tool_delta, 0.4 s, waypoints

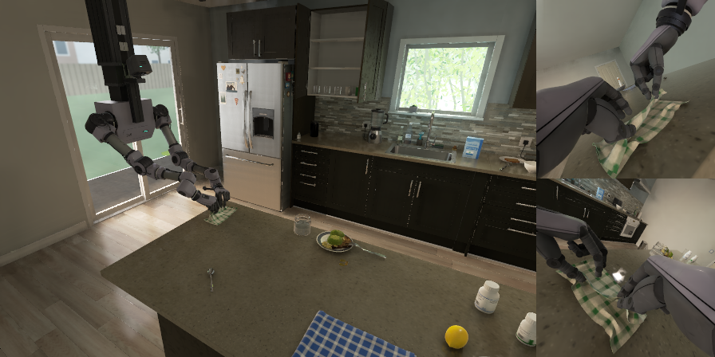R -312 801 1490, 20 96 17, 98 -20 0, 0, tips 15 39 125, 21 52 126, 5 50 126, -12 43 56, -28 40 51. L -284 814 1574, 15 75 -64, -46 63 62, 19, tips 15 -31 125, 22 -64 126, 5 -65 125, -11 -41 66, -27 -37 60. Base. Camera 852, 0 37 93, 100 0 0

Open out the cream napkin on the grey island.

R500500500500500500501t505535483i498481491m500485491r500500501l500499501 L500505500500500500483t500491500i499510500m500508500r500500500l500500500 B500500500
